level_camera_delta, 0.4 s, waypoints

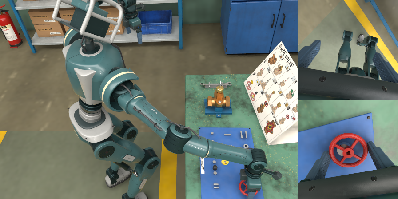R 299 1173 587, 0 100 0, -9 0 -100, 77. L -165 909 1329, 0 100 0, 53 0 -85, 110. Base. Camera 1196, -7 72 69, 100 9 0

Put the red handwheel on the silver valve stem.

R499467504500498500491 B500500500
